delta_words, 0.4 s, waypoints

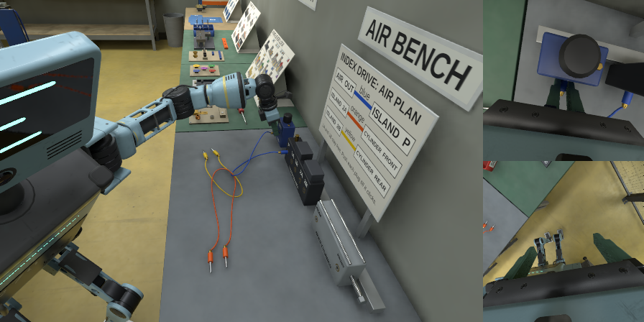R -256 295 -21, 0 100 0, -40 0 -92, 110. L 164 615 938, 32 95 6, 14 2 -99, 13. Base. Camera 672, 3 64 77, 100 -4 0

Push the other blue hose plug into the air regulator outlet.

R left 1 near 1 L left 1 up 2 near 1 tipaway 0 open 18 B500500500
